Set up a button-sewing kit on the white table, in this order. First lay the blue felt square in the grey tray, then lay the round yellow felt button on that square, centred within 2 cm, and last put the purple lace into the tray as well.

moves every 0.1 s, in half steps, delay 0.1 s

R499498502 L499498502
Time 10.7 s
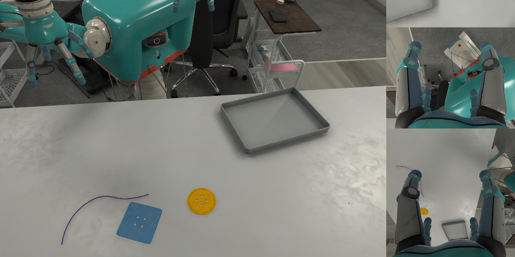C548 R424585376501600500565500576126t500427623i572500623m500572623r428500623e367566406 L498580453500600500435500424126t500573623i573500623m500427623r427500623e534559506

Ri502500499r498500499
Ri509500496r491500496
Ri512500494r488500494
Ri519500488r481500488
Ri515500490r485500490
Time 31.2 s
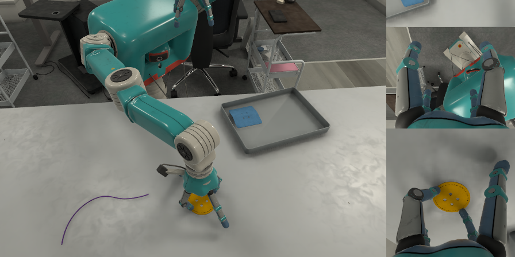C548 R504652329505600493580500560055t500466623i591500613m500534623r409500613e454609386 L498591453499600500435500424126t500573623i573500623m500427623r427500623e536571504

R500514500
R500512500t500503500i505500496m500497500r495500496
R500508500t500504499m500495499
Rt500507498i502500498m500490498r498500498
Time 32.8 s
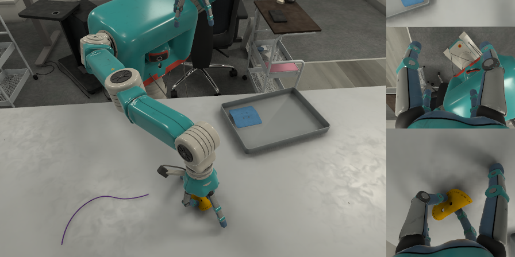C548 R504653329505600493580500560017t500484620i586500617m500514619r417500618e454610386 L498591453499600500435500424126t500573623i573500623m500427623r427500623e536571504

Rt500503500r503500502
R501504498r503500502
Rt500503500m500497499r502500501
Rt500501501m500498501
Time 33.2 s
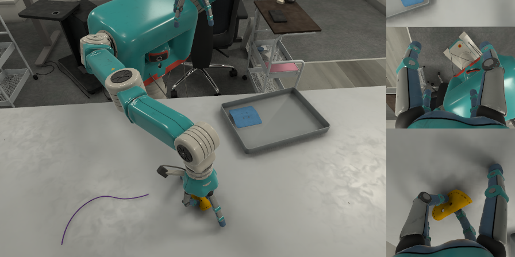C548 R504653329505600494580500560012t500486620i585500617m500511618r420500620e454610386 L498591453499600500435500424126t500573623i573500623m500427623r427500623e536571504

Rt500499501m500501502r499500499
Rt500498502i497500501m500503503
R500502500t500497502i499500500r498500498
R498492506i501500499m500504502r495500497
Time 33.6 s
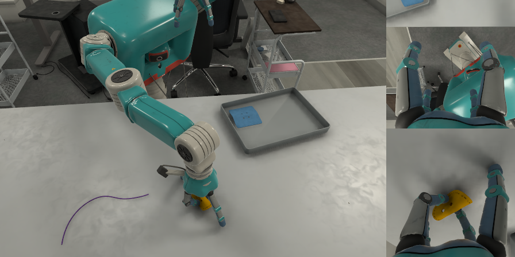C548 R504653329505600494580500560014t500486621i584500618m500514621r420500620e453610386 L498591453499600500435500424126t500573623i573500623m500427623r427500623e536571504

R496476511i504500498r493500496
R495454521500494500500i505500497m500502501r492500495
R495438532500486500500t500499501i505500496r494500496
R500430544500478500500i504500497r495500496
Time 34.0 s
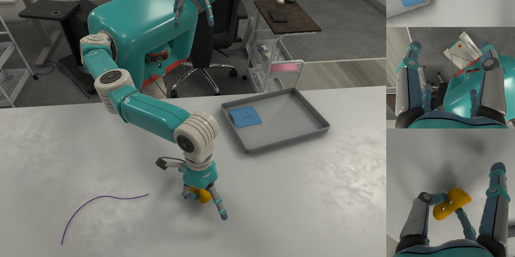C548 R503646332505600494578500562021t500483622i588500615m500517622r413500615e448608383 L498591453499600500435500424126t500573623i573500623m500427623r427500623e536571504

R506428555501470503500i504500497r496500497
R518438565501464504500i503500497r497500497
R527454570501462503500i502500498r497500498
R533470570501462503500i502500498
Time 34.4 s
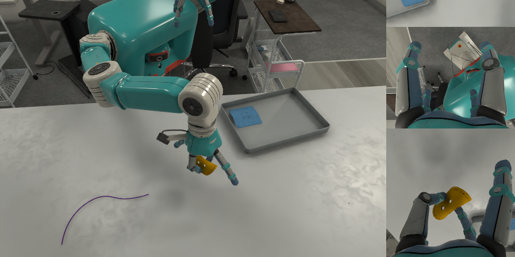C548 R506633345504600495561502579022t500482623i592500612m500518623r408500612e444602383 L498591453499600500435500424126t500573623i573500623m500427623r427500623e536571504

R537482572501462503500
R541490571501464503500
R542494567501464503500r499500499
R542498567501462503500i501500500
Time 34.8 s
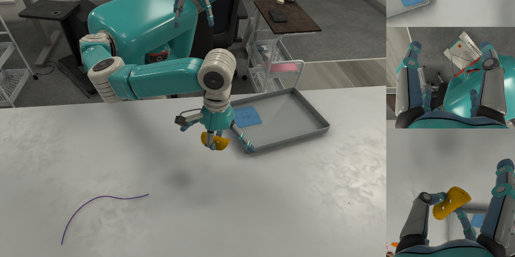C548 R514630360503600496537502593022t500482623i593500611m500518623r406500611e447600385 L498591453499600500435500424126t500573623i573500623m500427623r427500623e536571504

R542498567502462501500
R542498567502464501500
R544496568501464503500e535488527 Le500498500
R546496571501464503500i501500499e537484534
